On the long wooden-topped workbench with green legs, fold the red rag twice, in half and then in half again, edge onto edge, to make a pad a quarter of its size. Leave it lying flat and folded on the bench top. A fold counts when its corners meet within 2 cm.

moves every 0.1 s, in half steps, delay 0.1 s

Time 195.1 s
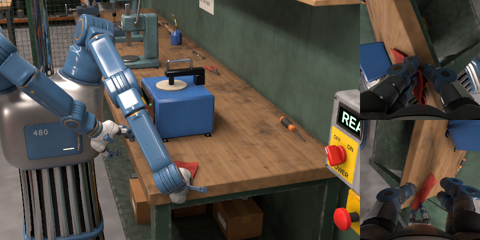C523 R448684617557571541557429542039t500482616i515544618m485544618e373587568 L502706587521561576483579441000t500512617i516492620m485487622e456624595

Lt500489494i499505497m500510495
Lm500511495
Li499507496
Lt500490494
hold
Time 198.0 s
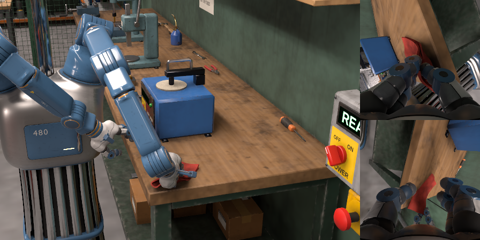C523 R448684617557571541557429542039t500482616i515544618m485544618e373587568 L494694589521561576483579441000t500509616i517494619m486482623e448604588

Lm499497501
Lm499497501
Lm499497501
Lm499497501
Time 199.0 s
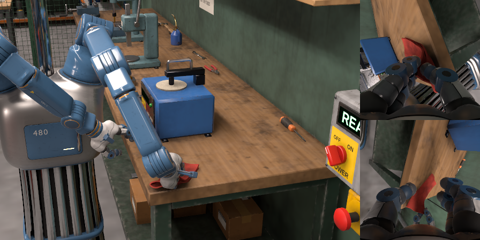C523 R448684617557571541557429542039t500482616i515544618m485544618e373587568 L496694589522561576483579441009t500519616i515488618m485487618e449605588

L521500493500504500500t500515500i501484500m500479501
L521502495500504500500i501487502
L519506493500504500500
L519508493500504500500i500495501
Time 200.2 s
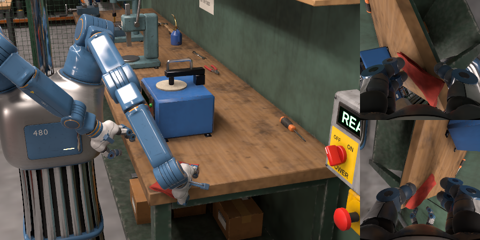C523 R448684617557571541557429542039t500482616i515544618m485544618e373587568 L505703585526561575479579442050t500537616i515464617m485465617e456621594

L500506500
hold
hold
hold
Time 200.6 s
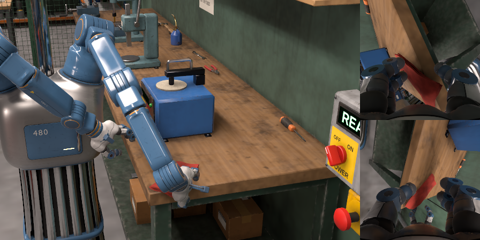C523 R448684617557571541557429542039t500482616i515544618m485544618e373587568 L505704585526561574479579442050t500537616i515464617m485465617e456622594

L497504505500502500500t500505500i500495500m500495500
L494506510500504500500t500507500i500493500m500493500
L489508513500506500500
L485510516500506500500
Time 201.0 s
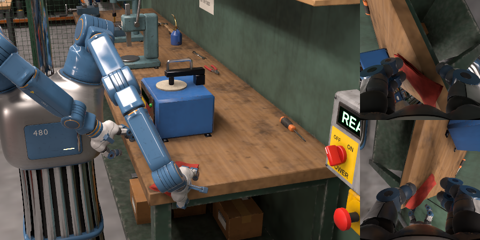C523 R448684617557571541557429542039t500482616i515544618m485544618e373587568 L504706587528561574477579443060t500542616i515460617m485460618e454620593

L481508517500504500500
L478504513
L476502512
L476500510
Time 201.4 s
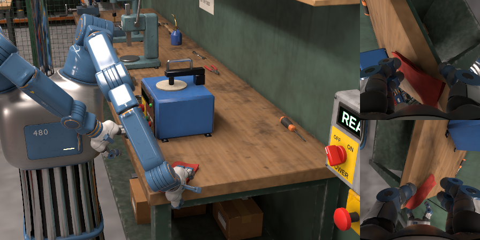C523 R448684617557571541557429542039t500482616i515544618m485544618e373587568 L499707590530561573476579443063t500544616i515458617m485458617e450616590

L480490509
L485482508
L489478507
L493474504
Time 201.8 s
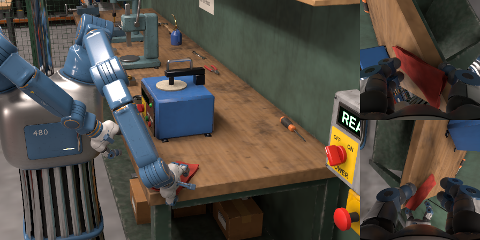C523 R448684617557571541557429542039t500482616i515544618m485544618e373587568 L496704592530562573476579443063t500544616i515458617m485458617e447611588

L496472501
L498472500
L499474502
L495474503
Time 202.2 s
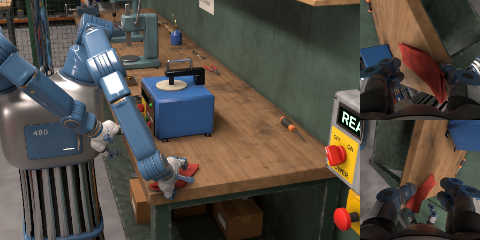C523 R448684617557571541557429542039t500482616i515544618m485544618e373587568 L495698592530562573476579443063t500544616i515458617m485458617e445605587

L490478509
L486484511
L486490511
L490496509
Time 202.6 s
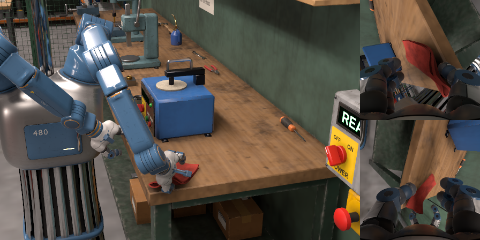C523 R448684617557571541557429542039t500482616i515544618m485544618e373587568 L493695594530562573476579443063t500544616i515458617m485458617e443600586

L493498504
hold
hold
hold
L498502500497496495500t500495500i500505500m500505500
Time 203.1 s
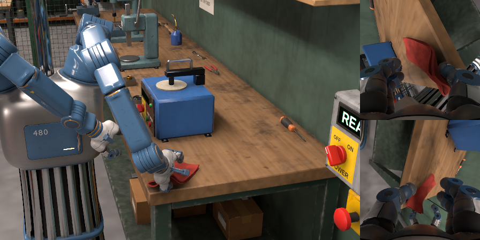C523 R448684617557571541557429542039t500482616i515544618m485544618e373587568 L492694594530561573476579443063t500544616i515458617m485458617e442599586

L494504499495492489500
L492504500495490487500t500495500i500505500m500505500
L494504499495490489500t500495500i500505500m500505500e496500501
L494504499495490489500t500495500i500505500m500505500
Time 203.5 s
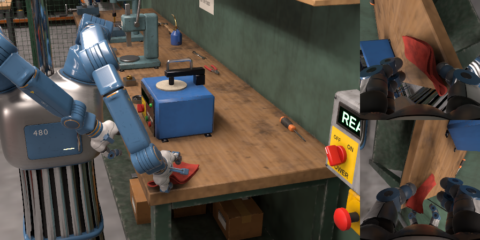C523 R448684617557571541557429542039t500482616i515544618m485544618e373587568 L491695594530562573486578440055t500539616i515462618m485462618e441600586

L495504497495490487500t500495500i500505500m500505500
L495504497495490487500t500494500i500505500m500505500
L493504497495490489500t500494500i500505500m500505500
L493504497495490489500t500494500i500505500m500505500
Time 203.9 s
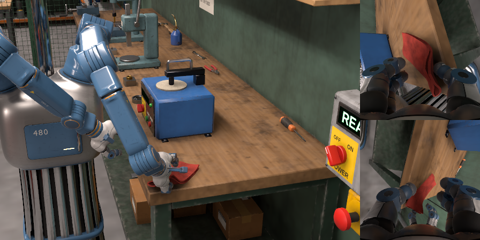C523 R448684617557571541557429542039t500482616i515544618m485544618e373587568 L489696593530562573498577436044t500534616i515467618m485467618e439601586

L495504497495490489500t500494500i500505500m500505500
L497504497495490489500t500494500i500505500m500505500
L497504497495490489500t500494500i500505500m500505500
L497504497495490489500t500494500i500505500m500506500e484510500
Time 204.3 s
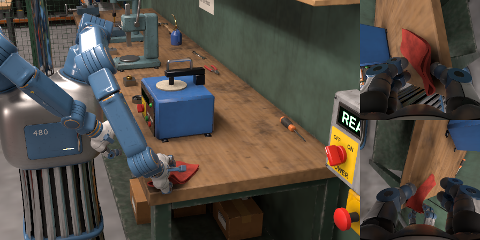C523 R448684617557571541557429542039t500482616i515544618m485544618e373587568 L489697592530562573509574434033t500527616i515472618m485472618e438603585

L498504499495492489500t500494500i500506500m500506500
L500504498496494493500t500494500i500506500m500506500e485512499
L501504496t500494500i500506500m500506500
L501506496500500500500t500494500i500506500m500506500e490516500
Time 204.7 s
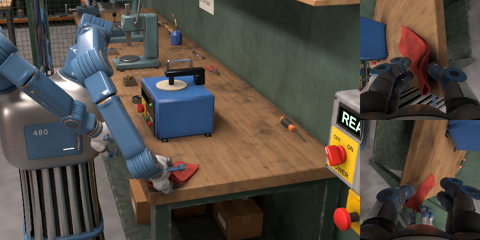C523 R448684617557571541557429542039t500482616i515544618m485544618e373587568 L488698592530562573518571432021t500521616i515478618m485478618e435606585

L501506496t500494500i500506500m500506500
L501504496t500494499i500506499m500506499
L501504498t500494499i500507500m500507501
Lt500494499i500507502m500507502
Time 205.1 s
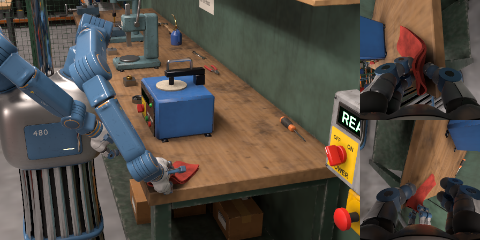C523 R448684617557571541557429542039t500482616i515544618m485544618e373587568 L489700591530562573517571432008t500515616i515484618m485484618e434608585

L500500500t500495500i500507502m500507502
Lt500495500i500508500m500508499
Lt500494499
Lt500495499m500507497
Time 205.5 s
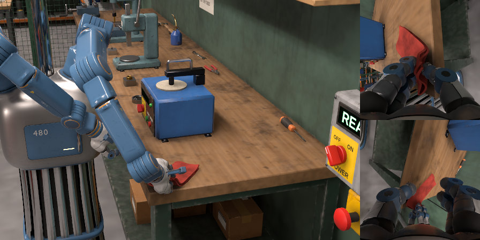C523 R448684617557571541557429542039t500482616i515544618m485544618e373587568 L489700590530562573517571432002t500512618i515488621m485488621e434608585

Lt500498498i501503499
Lt500492496i501507498m500506498
Lt500488493i501511495m500510496
L500494502497504505500t500484490i501514493m500512494
L502490501495510512500
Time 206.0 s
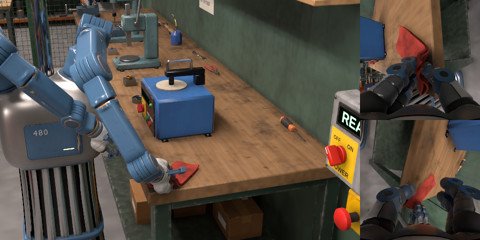C523 R448684617557571541557429542039t500482616i515544618m485544618e373587568 L489700591530563572516571431000t500511618i514488621m484490621e434607585

L505486503490514519500
L506482507488518526500
L506480509486520528500
L506480509486520526500
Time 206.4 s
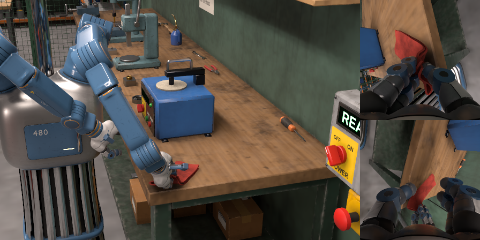C523 R448684617557571541557429542039t500482616i515544618m485544618e373587568 L490696592526575561491565424000t500511618i514488621m484491620e437595585

L509480510483518525500
L509482510480518521500
L509482512476516520500
L508482517474516521500
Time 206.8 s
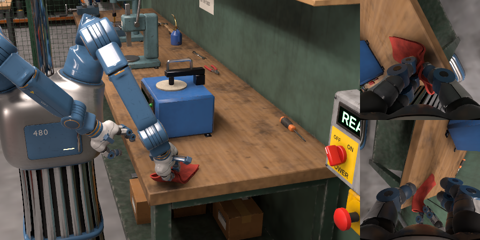C523 R448684617557571541557429542039t500482616i515544618m485544618e373587568 L492692594521586547473551418000t500512618i514488621m483491620e445580589

L509482519474516521500
L510484518474516519500
L511486520474514519500
L509488522474514519500
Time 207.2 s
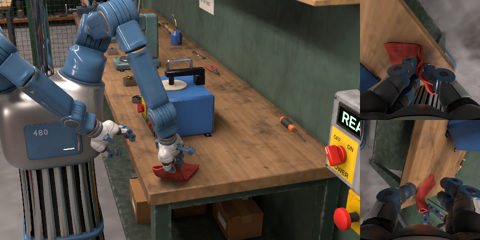C523 R448684617557571541557429542039t500482616i515544618m485544618e373587568 L494689598512596527457529415000t500512618i513489621m483492620e458567599

L511490522471512517500
L511492522469508516500
L512494524467504516500
L513494528467504516500
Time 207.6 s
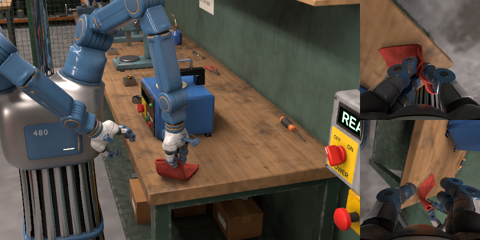C523 R448684617557571541557429542039t500482616i515544618m485544618e373587568 L496687603501600504449504414000t500512618i513489621m483493619e477560617

L513494530466504514500
L513496528466504514500
L512498524472504513500
L510498518480504509500i502512494
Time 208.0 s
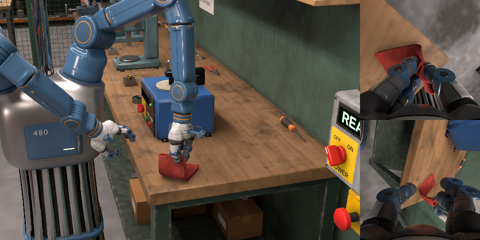C523 R448684617557571541557429542039t500482616i515544618m485544618e373587568 L499687609492598481447479418000t500513619i513490621m483493619e494560643

L504498509
Lm502508496
hold
L500500500
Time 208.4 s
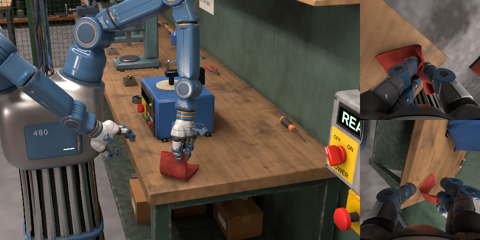C523 R448684617557571541557429542039t500482616i515544618m485544618e373587568 L499686610490597477446475419000t500513619i513490620m483493619e496561649

hold
L500500502496500501500
L501502506493500504500
L503504514488500509500
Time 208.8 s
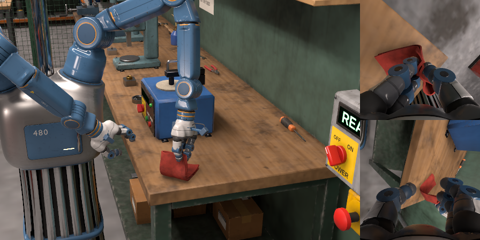C523 R448684617557571541557429542039t500482616i515544618m485544618e373587568 L500687610488596475447472420000t500513619i513490620m483493619e497563652

L507504521479498515500
L512506526472498519500
L515508527470500520500
L515512527470498520500
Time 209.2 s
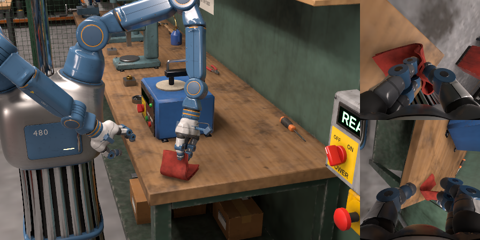C523 R448684617557571541557429542039t500482616i515544618m485544618e373587568 L502688615477588458452452427000t500513619i513491620m483493619e503574676

L513514530472498519500
L514516532472496519500e491582601
L513520530474496521500e487584583
L513524530476496520500e486584561
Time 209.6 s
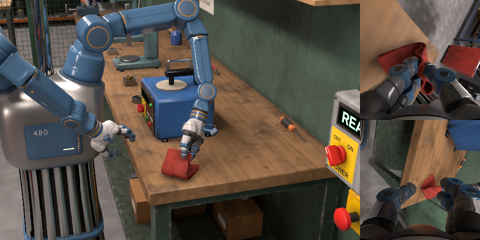C523 R448684617557571541557429542039t500482616i515544618m485544618e373587568 L505692622466573441462432437000t500513619i513491620m483493619e502591697

Re500500500 L512528526480494519500e484578545
L509528522484494520500e487570530
L506524517489496515500e491552514
L503518512494498510500e494536508
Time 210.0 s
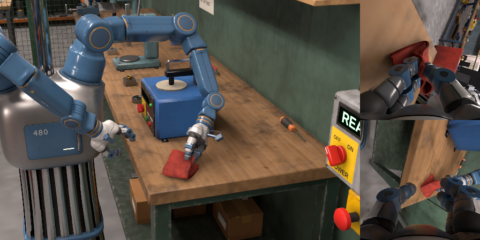C523 R448684617557571541557429542039t500482616i515544618m485544618e373587568 L507698627459560431475420446000t500513619i513491620m483493619e499606704

L501508504497498505500
hold
hold
Lt500484491i502508496m502506497
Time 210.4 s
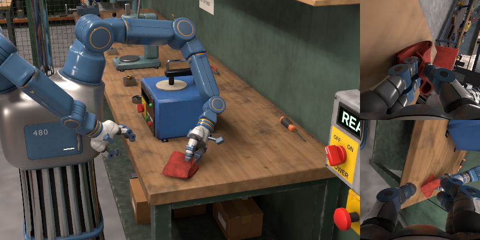C523 R448684617557571541557429542039t500482616i515544618m485544618e373587568 L507699627459558430477419446000t500513619i514491620m483493619e498608704

Lt500505501i502496502m502496502
hold
Li501496502m502496502
Lt500505500i500496501m501496501
Lt500505500i500496501m500496501
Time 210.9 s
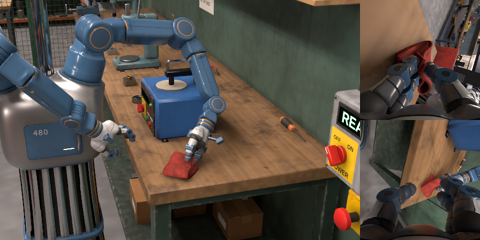C523 R448684617557571541557429542039t500482616i515544618m485544618e373587568 L507699627459558430477419446006t500517620i515488621m485490621e498608704

Lt500505500i500496501m500496501
Lt500505500i500496501m500496501
Lt500505499i500496501m500496501
Lt500505499i500496501m500496501
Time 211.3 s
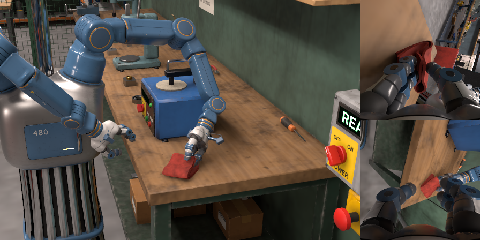C523 R448684617557571541557429542039t500482616i515544618m485544618e373587568 L507699627459558430477419446014t500523619i515485622m485486621e498608704

Lt500505499i500496501m500496501
Lt500505499i500496501m500496501
Lt500505499i500496501m500496501
Lt500505499i500496501m500496501
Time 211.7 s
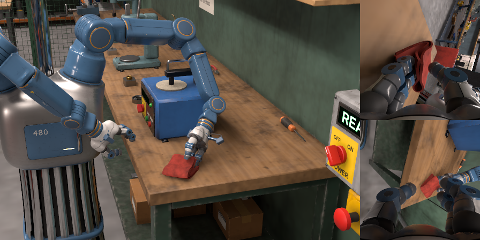C523 R448684617557571541557429542039t500482616i515544618m485544618e373587568 L507699627459558430477419446024t500528618i515481623m485482622e498608704

L500500502502500500500t500505498i500496500m500496500
L504500507501498498500t500505498i500496500m500496500
L505500513503494495500t500506499i500496500m500496500
L507498521504490491500t500508499i500496500m500496500
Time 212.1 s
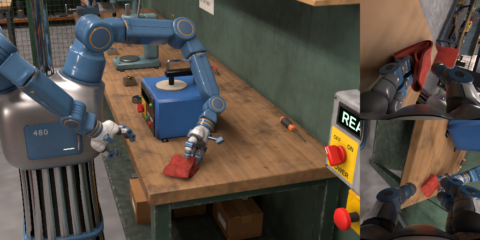C523 R448684617557571541557429542039t500482616i515544618m485544618e373587568 L508699628460559430476420445032t500533616i515479623m485479622e498607705

L510498526507490488500t500509500i500496500m500496500
L510498526510492489500t500509500i500496500
L508496527512496491500i500496500m500498500
L510490524515498492500m500500499
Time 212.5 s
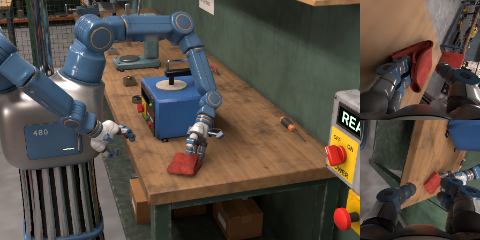C523 R448684617557571541557429542039t500482616i515544618m485544618e373587568 L510699634470566432474425439044t500542616i515476622m485476622e497600709

L511484520519500491500
L513480511522500491500i500500499m500501499
L514476505524500490500m500502499
L511474502522500491500i500501499m500502499
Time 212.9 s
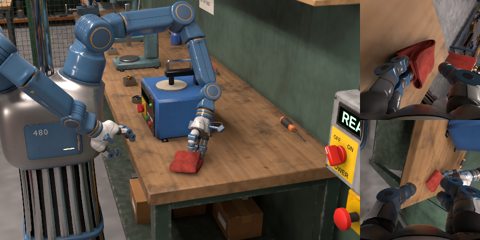C523 R448684617557571541557429542039t500482616i515544618m485544618e373587568 L513694637476579444469439427046t500545616i515474622m485477621e499587703

L509472502520500491500i500502499m500502499
L507470503519500491500i500502499m500502499
L506472501517502492500i500502499m500502499
L504478501513502495500i500502499m500502499
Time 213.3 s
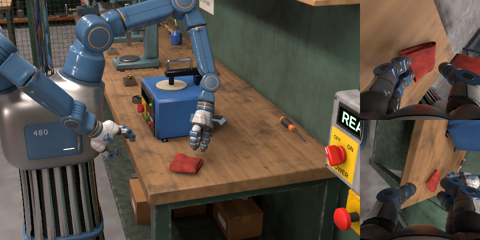C523 R448684617557571541557429542039t500482616i515544618m485544618e373587568 L514689638481587455466451420045t500545616i515476621m485479620e500574693

L502484501510500498500i500502499m500501499
Li500502499m500501499
Li500502499m500501499
Li500501499m500501499
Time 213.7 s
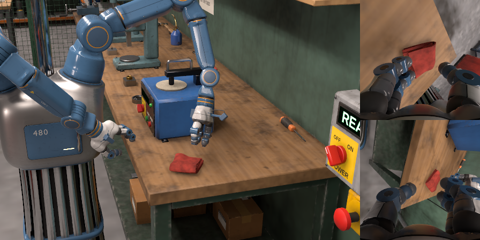C523 R448684617557571541557429542039t500482616i515544618m485544618e373587568 L515686638482590460465456417043t500545616i515478620m485480619e499571690

L500498500i500501499m500501499
R498498499t500490501i500489500m500490500 L500496498t500490500i500489498m500489499
R495496495t500478500i500495500m500495500 L499488496503500497500t500496499i500486498m500482499
R492492492499502502500t500474500i500502500m500502500 L496476493509500496500t500502500i500481499m500478500
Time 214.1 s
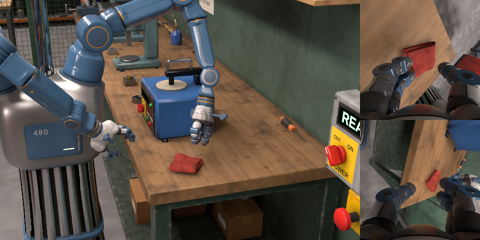C523 R447683617557571541557429542041t500475617i515539618m485539618e372587568 L515685637483590461465457417043t500540616i515473618m485475618e499569689

R487486487t500473499i500511499m500511499 L493464487515500494500t500511500i500479500m500477500
R482482484499502502500t500476499i500517500m500517500 L491454480519500493500t500517500i500478500m500478500
R479480480497502505500t500478500i500518500m500519500 L490450476519500491500t500518500i500476499m500476499
R479480480497502505500t500479500i500520500m500519500 L488452474519500491500t500520499i500477499m500479499
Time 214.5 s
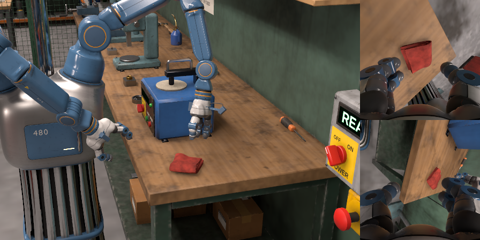C523 R444680613556573539560432542083t500447617i515552618m485552618e369581568 L513676633488595472463470412081t500554617i515451618m485451619e495556676

R479480480497502505500t500483499i500518499m500518499 L487454472519500491500t500517500i500481500m500481500
R478478478t500489499 L486456468519502493500t500511500
R476476477497502503500 L484456467519502493500i500494500m500493500
R474476477497504505500t500497500 L481458465517500492500t500503499i500497499m500496499
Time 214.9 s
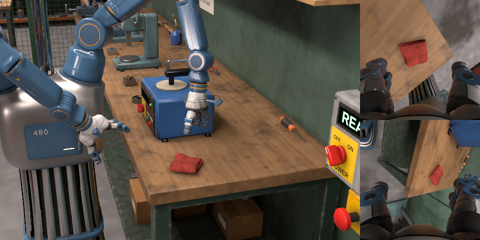C523 R439675608555575537562434542115t500430616i515570617m485570617e364575567 L510666627493599486461485409115t500570616i515431618m485432618e487545661

R476476477497504505500 L481458463515500492500i500498499e466468459
R476474477497504505500 L478460460515500494500e469474464
R473472473497504507500 L477462454515500494500
R471472472497502507500 L473462449513500495500
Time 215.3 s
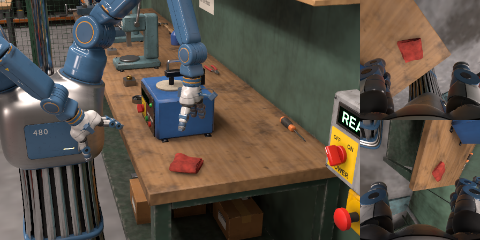C523 R433669603553578533566438542115t500429616i515571617m485571617e357568568 L505657618498600497461497408115t500572616i515430617m485430618e480538653

R468470471497502505500 L471462445513500495500
R470468470497504505500 L468464444513500495500
R468468471496504507500 L468466442513500495500
R471470472495504505500 L470468441513500495500
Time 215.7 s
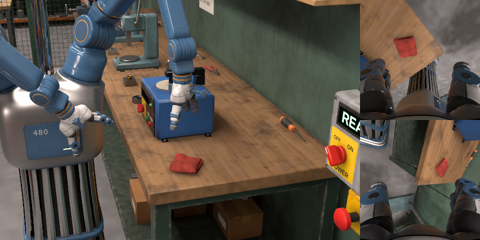C523 R426663596550582530570442542115t500429616i515571617m485571617e348561569 L499649605503600507461508408115t500572616i515430617m485430618e474536645

R476474475497502503500 L474476451511500495500
R481482482499502502500 L480484466507500496500
R492490492500500502500 L488492484
L497498497
